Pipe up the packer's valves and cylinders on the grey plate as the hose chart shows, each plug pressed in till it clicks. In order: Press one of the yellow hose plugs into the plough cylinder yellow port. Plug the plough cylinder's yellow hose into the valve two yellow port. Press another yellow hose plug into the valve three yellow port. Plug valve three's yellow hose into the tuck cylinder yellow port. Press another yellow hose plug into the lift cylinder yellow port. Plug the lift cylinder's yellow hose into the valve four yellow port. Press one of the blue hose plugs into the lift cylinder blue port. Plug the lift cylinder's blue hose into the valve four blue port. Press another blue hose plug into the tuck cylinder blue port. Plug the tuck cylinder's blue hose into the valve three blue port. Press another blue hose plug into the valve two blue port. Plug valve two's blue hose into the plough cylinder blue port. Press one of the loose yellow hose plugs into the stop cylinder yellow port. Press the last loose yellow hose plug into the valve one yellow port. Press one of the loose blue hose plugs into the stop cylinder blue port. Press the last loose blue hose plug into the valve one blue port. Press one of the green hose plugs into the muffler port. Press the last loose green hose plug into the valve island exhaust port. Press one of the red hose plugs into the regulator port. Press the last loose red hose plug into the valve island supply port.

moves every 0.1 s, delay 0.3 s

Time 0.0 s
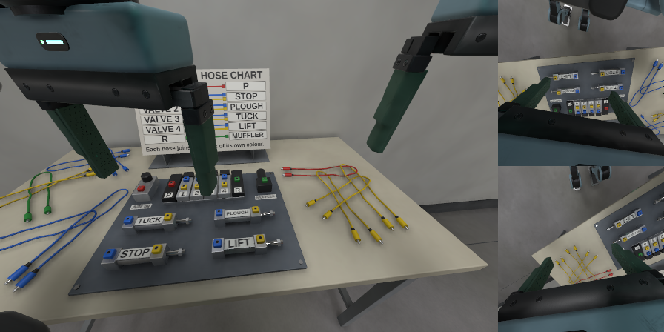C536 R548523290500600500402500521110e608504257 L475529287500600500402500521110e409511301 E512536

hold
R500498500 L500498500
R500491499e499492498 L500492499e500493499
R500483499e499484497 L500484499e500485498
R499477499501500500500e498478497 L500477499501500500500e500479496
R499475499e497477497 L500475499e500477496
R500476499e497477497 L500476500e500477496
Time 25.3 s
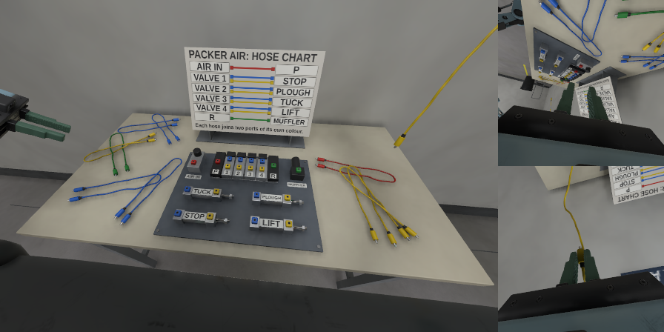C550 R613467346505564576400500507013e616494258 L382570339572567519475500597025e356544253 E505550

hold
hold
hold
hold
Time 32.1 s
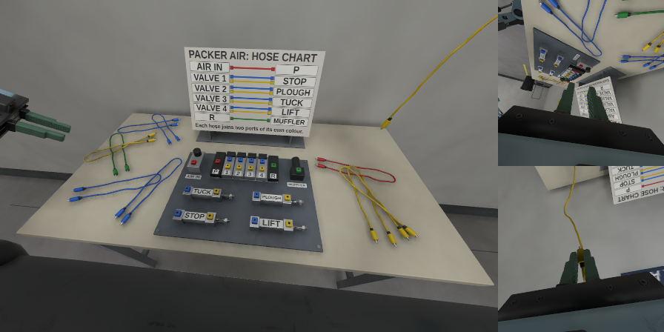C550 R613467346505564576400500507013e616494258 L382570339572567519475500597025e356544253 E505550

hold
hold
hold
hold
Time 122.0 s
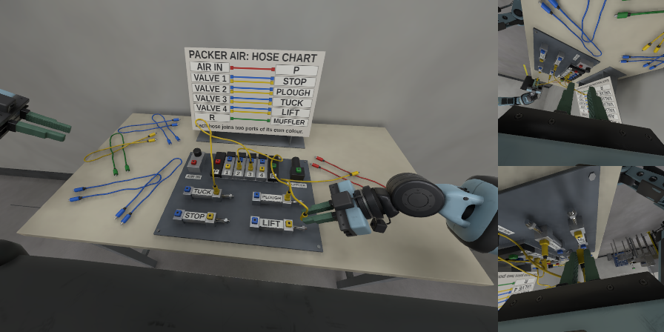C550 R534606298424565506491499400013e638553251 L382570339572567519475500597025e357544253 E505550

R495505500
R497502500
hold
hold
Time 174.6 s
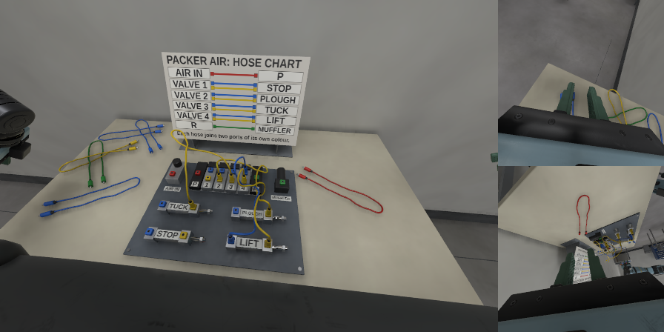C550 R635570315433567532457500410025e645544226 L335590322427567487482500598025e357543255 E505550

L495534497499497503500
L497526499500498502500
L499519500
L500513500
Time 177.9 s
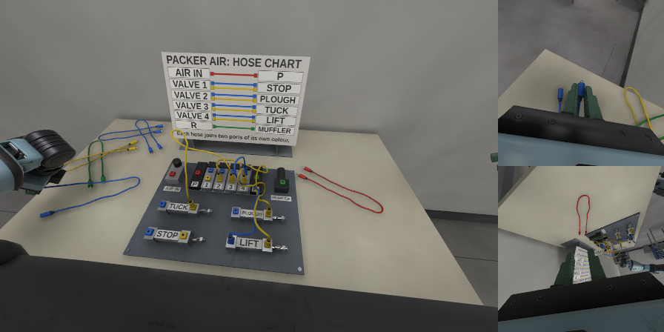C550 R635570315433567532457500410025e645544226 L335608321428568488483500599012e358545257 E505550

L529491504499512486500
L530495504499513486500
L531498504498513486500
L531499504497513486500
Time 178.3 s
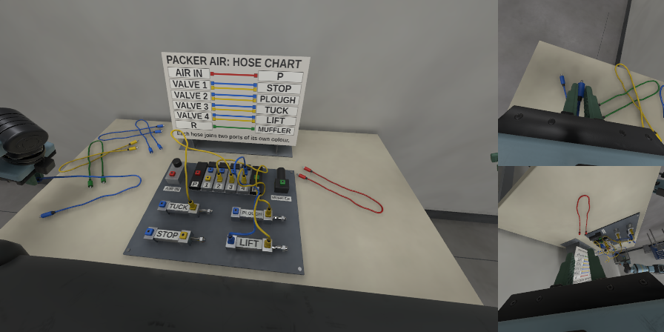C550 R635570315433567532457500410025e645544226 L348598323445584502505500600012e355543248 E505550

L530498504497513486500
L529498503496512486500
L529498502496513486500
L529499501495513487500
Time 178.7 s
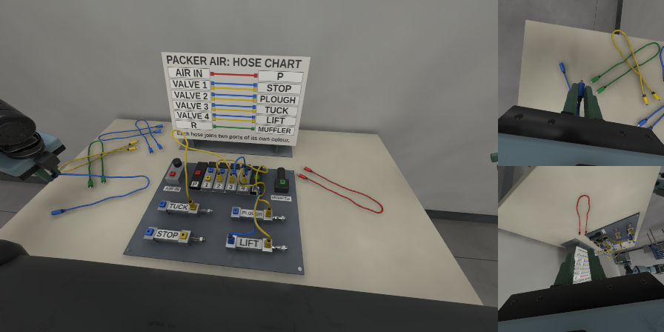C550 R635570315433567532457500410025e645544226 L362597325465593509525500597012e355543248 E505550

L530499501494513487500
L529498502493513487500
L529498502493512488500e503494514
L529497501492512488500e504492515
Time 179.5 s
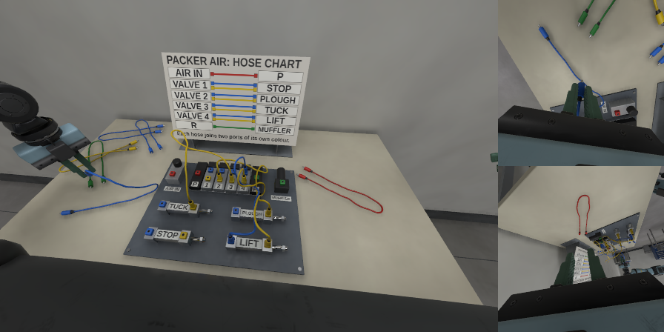C550 R635570315433567532457500410025e645544226 L386595327503600498558500582012e357540255 E505550

L532496500489513491500
L533496500489513491500
L535496500489512491500e518494529
L537497499489512492500
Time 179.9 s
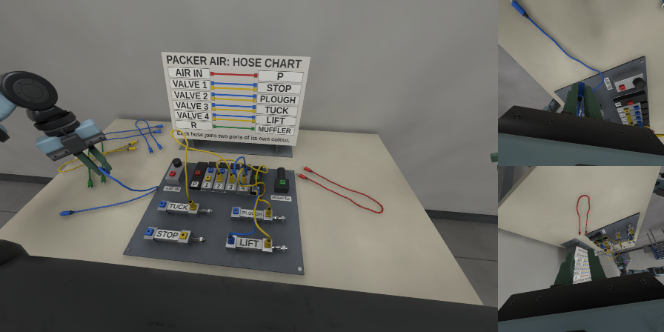C550 R635570315433567532457500410025e645544226 L400594327517597482573500568012e361538265 E505550

L539503495488513493500
L540513490488512494500
L532521486492508496500
L522527483497503498500
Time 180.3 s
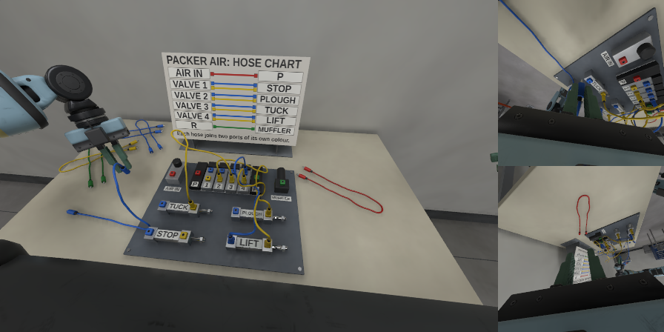C550 R635570315433567532457500410025e645544226 L417592327524588460586500551012e371537281 E505550

L514527482e497507497
L509523484
L506517489
L504514492
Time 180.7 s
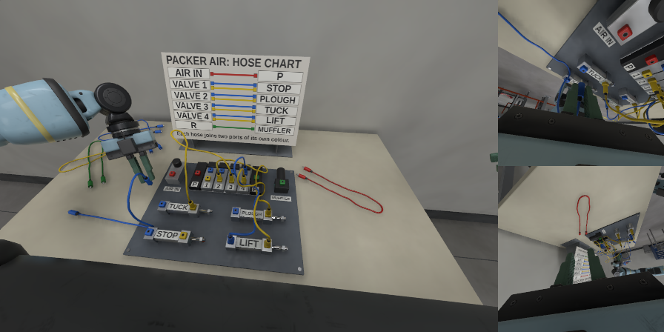C550 R635571315433567532457500410025e645544226 L429600321523583449591500542012e375541285 E505550

L502510494
L501506496
L501503498
hold
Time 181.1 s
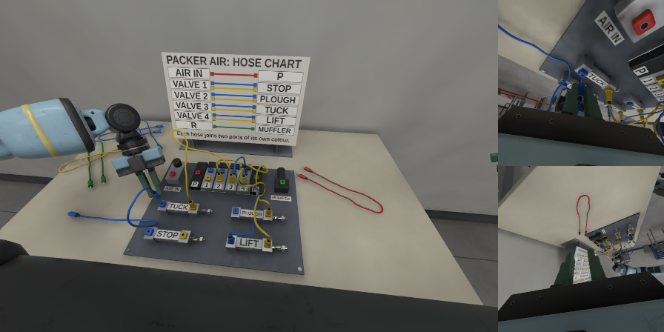C550 R635570315433567532457500410025e645544226 L432609316524583449591500542012e374543284 E505550

hold
hold
L500500500498500498500
L501501499497500496500
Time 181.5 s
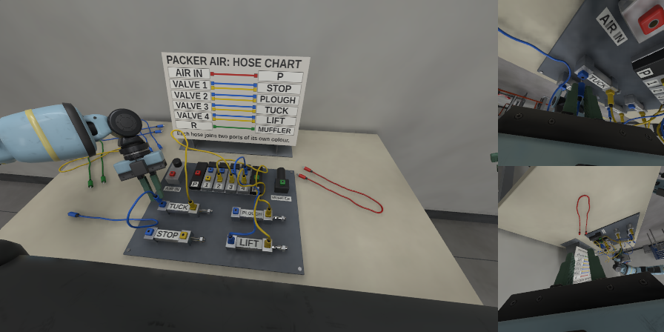C550 R635570315433567532457500410025e645544226 L433611314524583449591500542012e374544284 E505550

L501502500
L500503500
L500504500
L500506500
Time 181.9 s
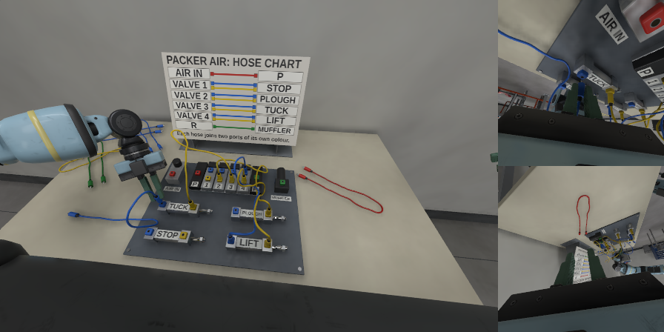C550 R635570315433567532457500410025e645544226 L433611314527580447591498542012e374545284 E505550

L500509500
L501510500
L501512500
L501513499
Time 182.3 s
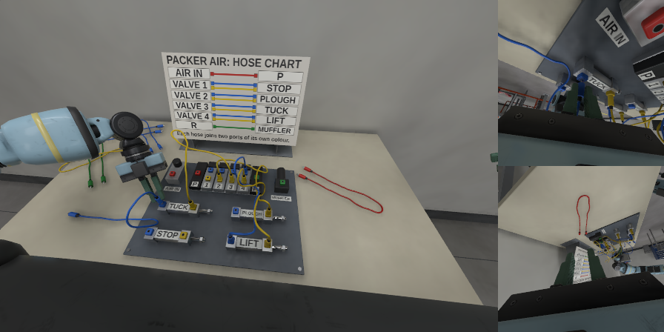C550 R635570315433567532457500410025e645544226 L433613314526580447591498542012e374546285 E505550

L501510499
hold
L501506499
L501502499e500497501
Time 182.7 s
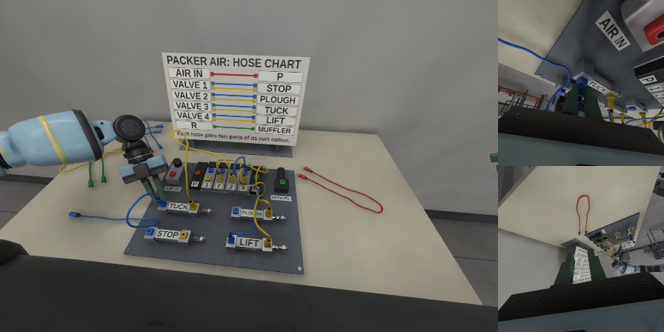C550 R635570315433567532457500410025e645544226 L433615315527580446591498542012e374547285 E505550

L501500499
L501498499
hold
hold
hold
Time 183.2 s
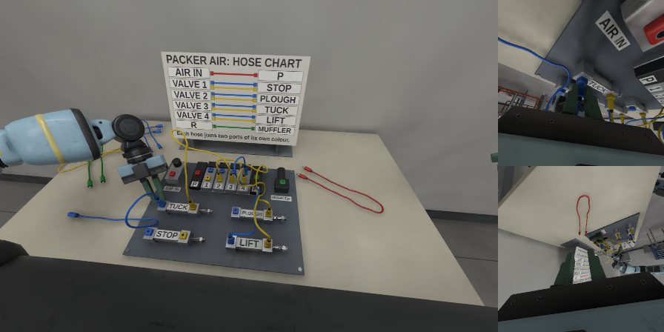C550 R635570315433567531457500409025e645544226 L433614314526580447591498542012e374545285 E505550

L500499500
L500500500499500500516
hold
hold
hold
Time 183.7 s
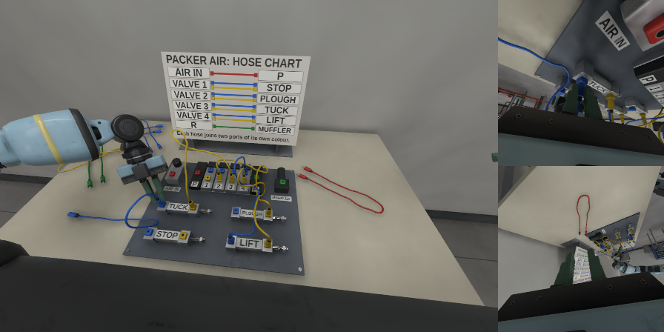C550 R635570315433567532457500410025e645544226 L433614314526581447591498542012e374545284 E505550

L499499500
L497493505
L495484511
L493475516
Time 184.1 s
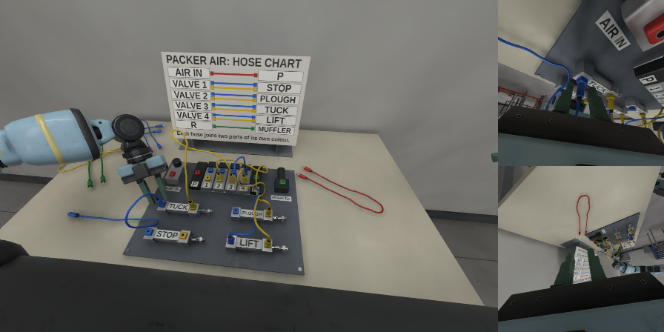C550 R635570315433567532457500410025e645544226 L432614314526580447591499542028e374546285 E505550

L489469520
L483466523502499502500
L477469521505497506500e499483498
L471480512507495510500e492485490
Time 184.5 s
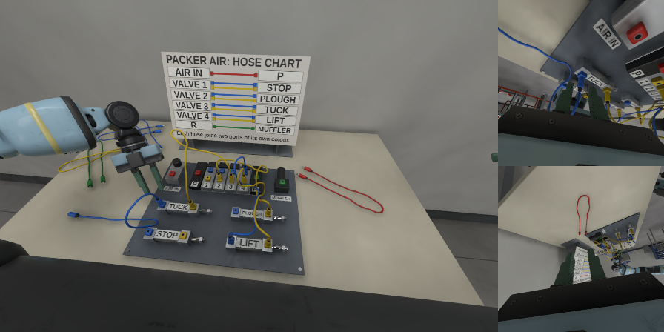C550 R635570315433567532457500410025e645544226 L430606320526580447591498542028e375544285 E505550

L468494503509493512497e486490483
L469504497510492513507
L472507494511492514500
L475509493511493514500
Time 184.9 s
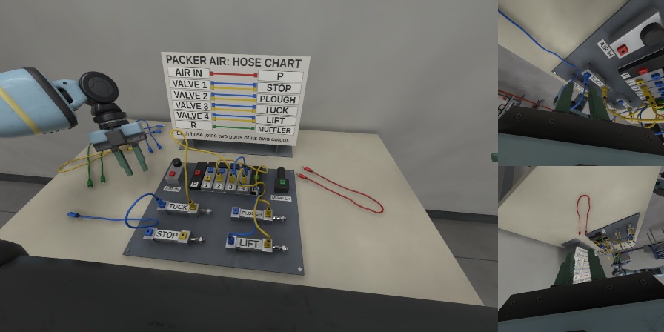C550 R635570315433567532457500410025e645544226 L419595326520587455588504548027e374538284 E505550

L477507494511493514500
L478507495510492514500
L478507495510492514500
L478507495510492513500
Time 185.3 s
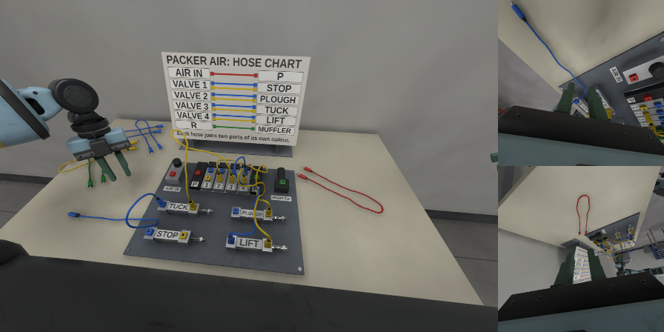C550 R635570315433567532457500410025e645544226 L407598324505596472580513559025e366537274 E505550

L478506494511492513500
L478506494511492514500
L479505495510492514500
L479505495510493514500
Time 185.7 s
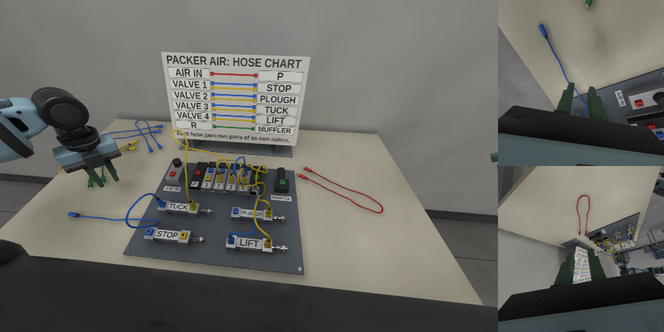C550 R635570315433567532457500410025e645544226 L396602321485598489567518572025e361539264 E505550

L478505494510493514500
L478505494510492514500
L478504494510492513500
L478504494511492513500
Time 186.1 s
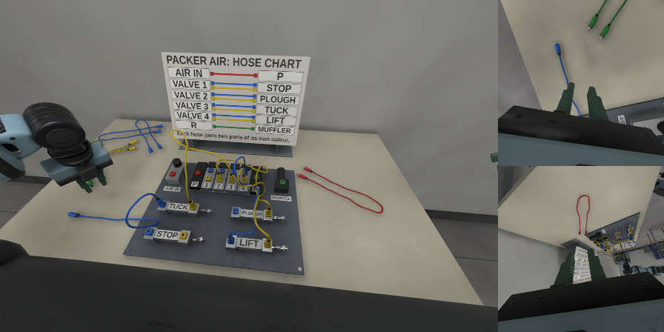C550 R635570315433567532457500410025e645544226 L387604319468595500555519581025e359540260 E505550

L477505493511492514500
L476505493510492514500
L475505492510492514500
L475505491510493514500
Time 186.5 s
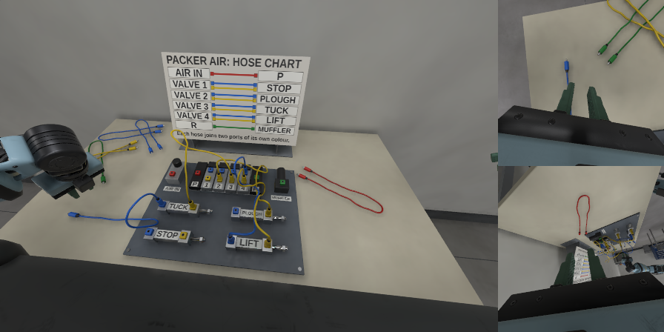C550 R635570315433567532457500410025e645544226 L376606316446584510539514591025e357543254 E505550

L474506489510493514500
L474507490510493512500
L476510491508494510500
L484514494505496508500
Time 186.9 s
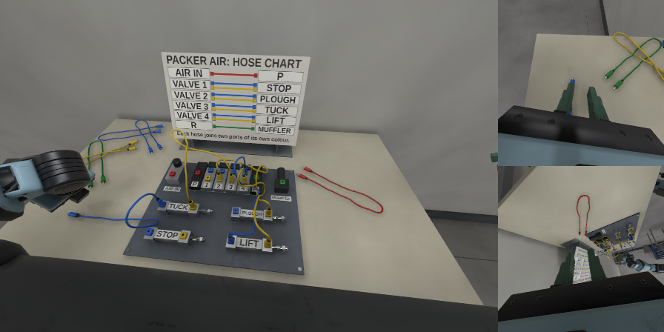C550 R635570315433567532457500410025e645544226 L366608313430570514527508596025e356545251 E505550

L492518497503497505500
L498517500502499502500
L499513500
L500506500
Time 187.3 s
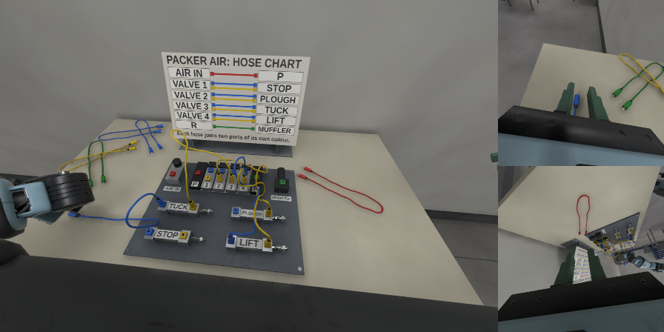C550 R635570315433567532457500410025e645544226 L358613310420558515519501598025e355547249 E505550

hold
hold
L500505500
L501510501
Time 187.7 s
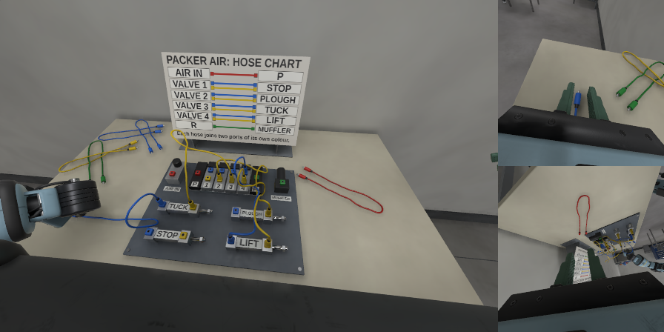C550 R635570315433567532457500410025e645544226 L357618310420557515519500598025e356548252 E505550

L501518501
L501523501
L500519501
L500512500
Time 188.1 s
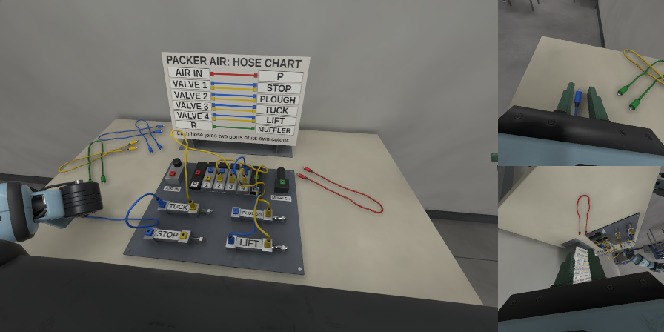C550 R635570315433567532457500410025e645544226 L358621310420557515519500598025e357548253 E505550

L500508499500499500500
L501505500
hold
hold
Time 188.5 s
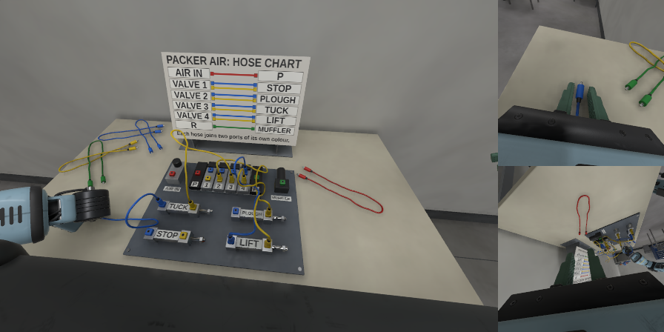C550 R635570315433567532457500410025e645544226 L358628310419557515518500598025e358550257 E505550

L499500500500500500474
hold
hold
hold
hold
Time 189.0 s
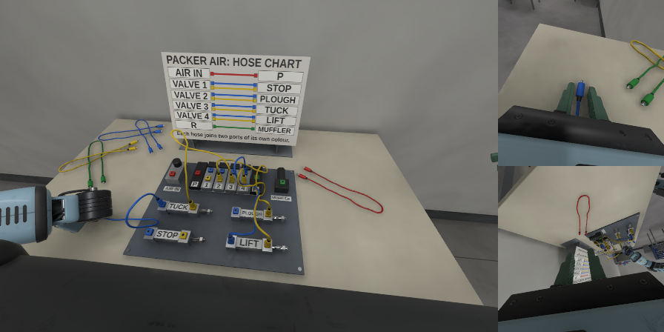C550 R635570315433567532457500410025e645544226 L358629310419557515518500598017e359551258 E505550

hold
L500491500
L501480500
L503469500500501498500
L504461501499502497500
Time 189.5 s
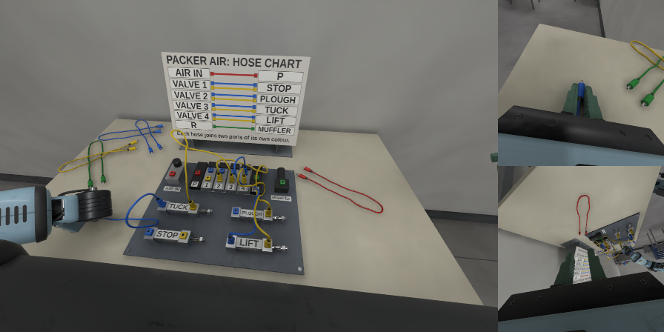C550 R635570315433567532457500410025e645544226 L358628310419557515518500598012e359551258 E505550

L506455503498503494500
L508451503498503492500
L509450504498504490500
L510450504497505489500
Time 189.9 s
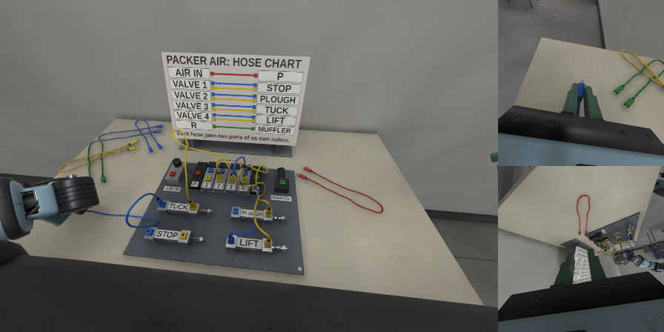C550 R635570315433567532457500410025e645544226 L359614310422561516520500598012e356548251 E505550

L512451505496506488500
L516453507496506487500
L527461512495506486500
L538471517495506486500
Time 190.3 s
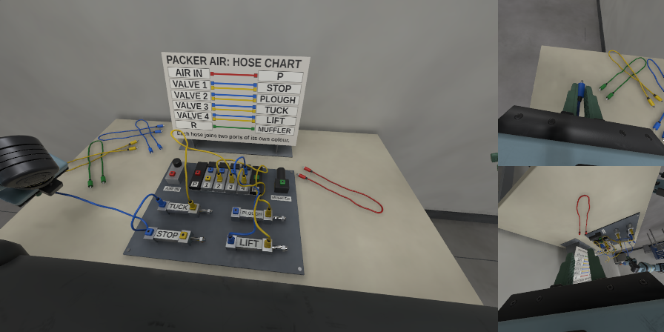C550 R635570315433567532457500410025e645544226 L364589312436575519528500596012e354544240 E505550

L547484521494507485500
Re501500500 L551495522493507485500e511485537
L552500522493507485500e514484537
L552500522493507484500
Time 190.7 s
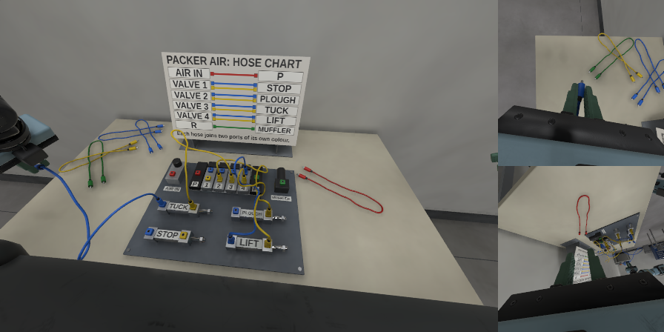C550 R635570315433567532457500410025e645544226 L377576318453586518536500593012e355542246 E505550

L552502521492507484500
L552502521492508485500
L550501520492508485500
L549501520491507485500e523494533
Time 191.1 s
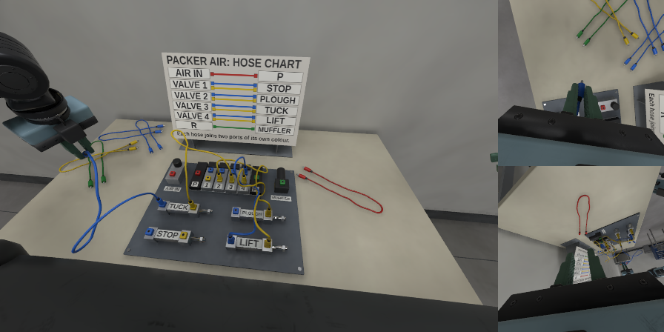C550 R635570315433567532457500410025e645544226 L403576329479597510548501588012e363535267 E505550

L550500520491507486500e526495533
L552498521491507486500e530497534
L552499521490507486500e534498534
L551500521490507487500
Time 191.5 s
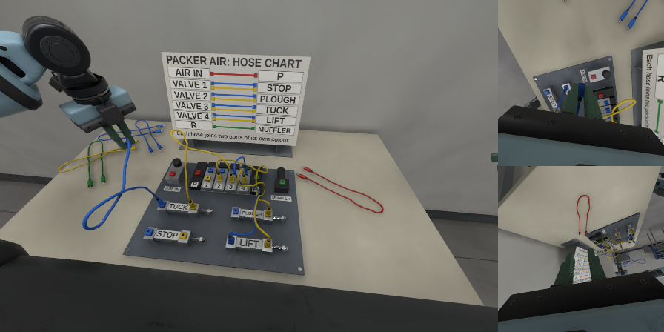C550 R635570315433567531457500410025e645543226 L422576336499600499556501583012e370532278 E505550

L552500521490507488500
L552500520490507489500
L551501520491506490500
L549505519492505490500
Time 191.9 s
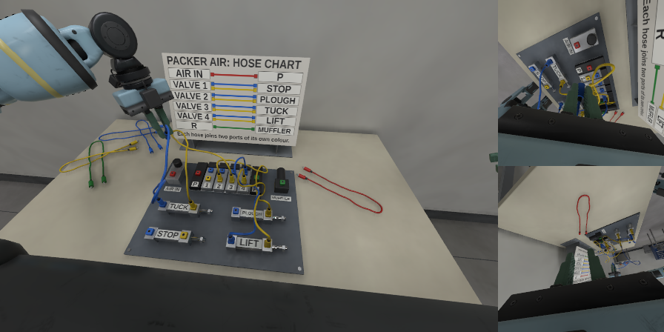C550 R635571315433567532457500410025e645544226 L445576346518597483565501576012e385533294 E505550

L544516517492505491500e550512520
L537529513492505492500e547517516
L528540504493504494500e533524509
L520544494494503495500e517527504
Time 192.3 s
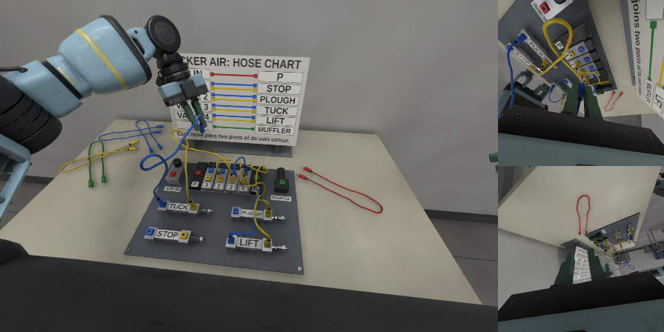C550 R635571315433567532457500410025e645544226 L467578355530590467572501569012e407537307 E505550

L515541487496502497500
L513536485
L512529486
L510524487
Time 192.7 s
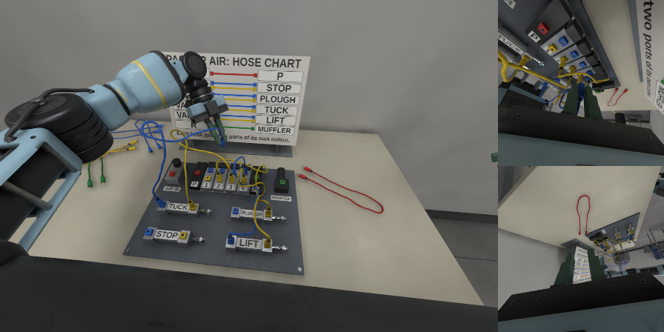C550 R635570315433567532457500410025e645544226 L479594355536582456577501564012e422545311 E505550

L507518489
L505514492500500499500
L504509495
L503506496
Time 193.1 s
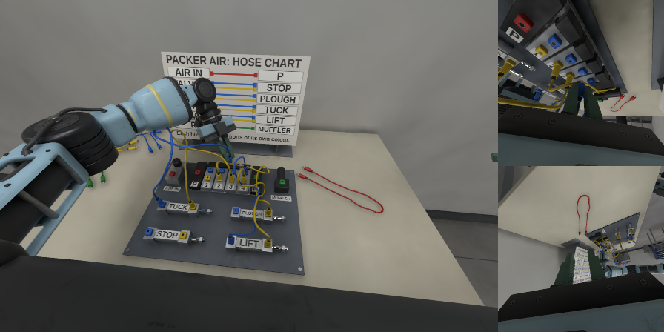C550 R635570315433567532457500410025e645544226 L484607348536582456577501564012e420554310 E505550

L502504498
hold
hold
hold
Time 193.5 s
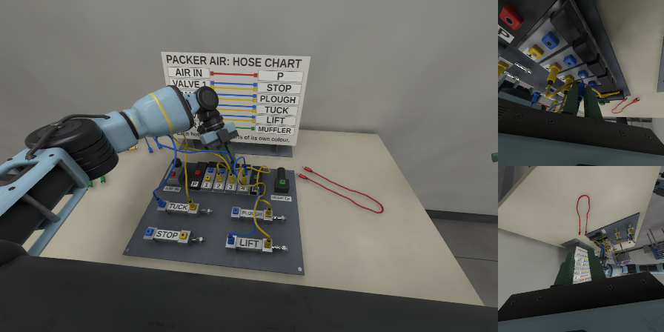C550 R635570315433567532457500410025e645544226 L486610346536582456577501564012e419556310 E505550

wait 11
L500502499
L500504499
L500506500500500499500
L500507500e501500500
L500508500
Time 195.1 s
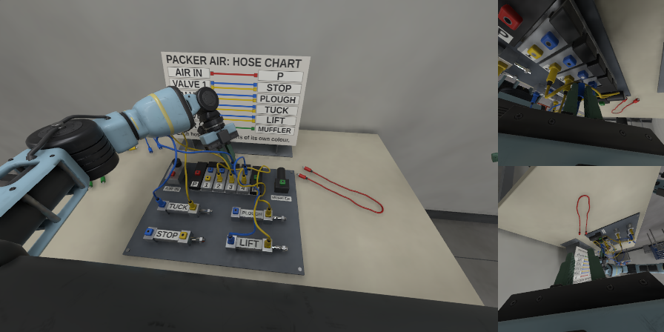C550 R635570315433567532457500410025e645544226 L486610346536582456577501564012e419556310 E505550

L500510500
L500513500
L500514500
L500514499
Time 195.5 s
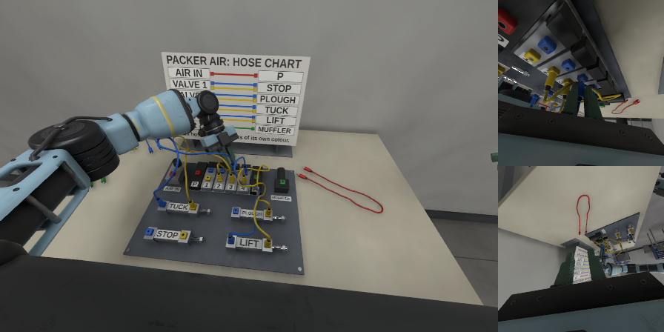C550 R635570315433567532457500410025e645544226 L486613347537581456577500564012e420557310 E505550

hold
L500509499
L500505499
L500503499
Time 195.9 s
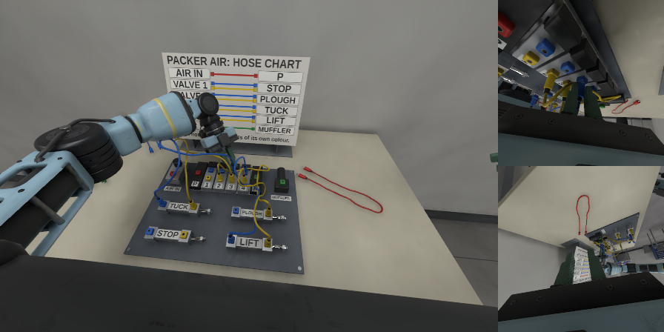C550 R635570315433567532457500410025e645544227 L486614347538581455577499564012e421558310 E505550

L501501499
hold
hold
hold
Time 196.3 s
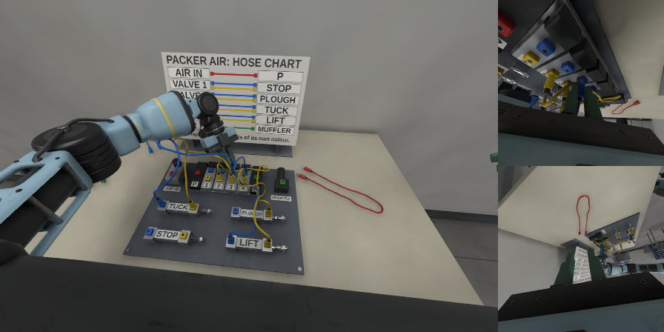C550 R635570315433567532457500409025e645544226 L486614347537581455577500564012e420558310 E505550

L500497500
L499492499
L499489499
L500488500
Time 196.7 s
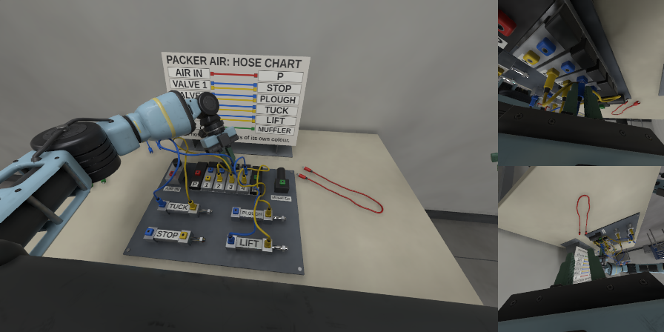C550 R635570315433567532457500410025e645544226 L486614347537582456577500564012e420558310 E505550

L500489500
L500488501
L500488501
L500490500
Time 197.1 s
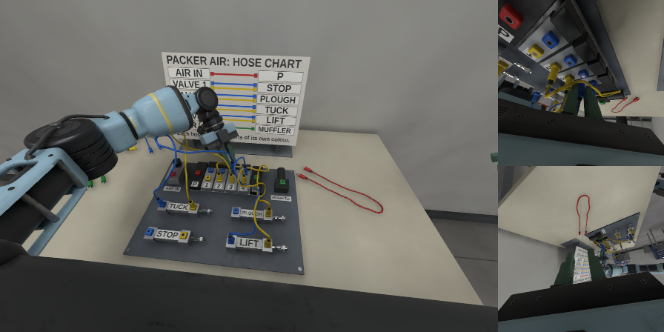C550 R635570315433567532457500410025e645544226 L486609347537582456577500564012e419556310 E505550

hold
hold
L500500500
hold
